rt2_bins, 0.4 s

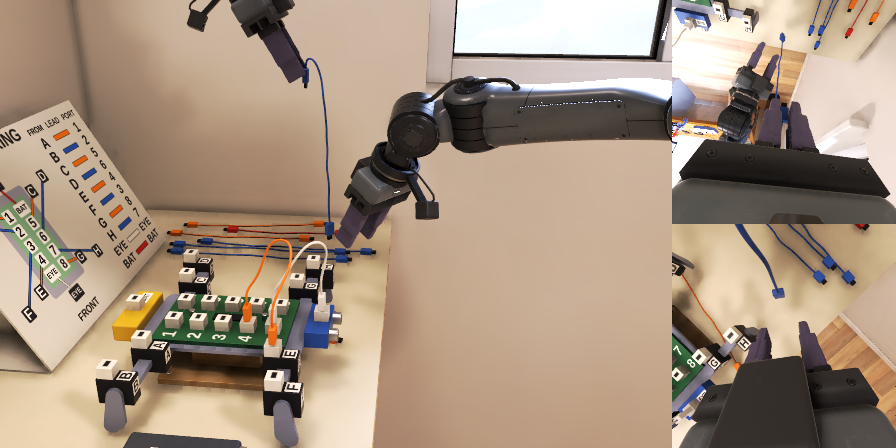R 351 106 108, 25 40 -88, 83 -56 -2, 39. L 400 205 342, 1 -50 -86, 100 2 1, 13. Base. Camera -565 11 504, 91 13 -38, 14 -99 0

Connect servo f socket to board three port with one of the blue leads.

0 139 149 125 128 130 119 160 128 128 128 128 128 128 255 128 128 128
